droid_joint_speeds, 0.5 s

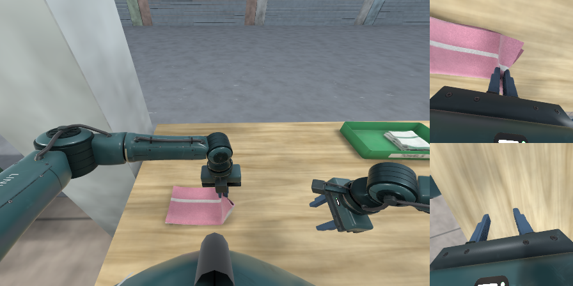R joints 68 83 -90 134 -111 63 -34, 328 -285 918, 18 15 -97, 98 -4 17, 50. L joints 76 13 -97 91 77 -75 79, 417 -27 884, 1 -9 -100, -3 -100 9, 8. Torso joints 446. Base. Head 0 42. Camera 113 0 1381, 74 0 -67, 0 -100 0

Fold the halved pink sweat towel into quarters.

[0.00, 0.00, 0.00, 0.00, 0.00, 0.00, 0.00, 0.54, 0.00, 0.39, 0.13, 0.30, 0.08, 0.10, -0.13, 0.93, 0.000, 0.000, 0.000, 0.000, 0.00, 0.00]
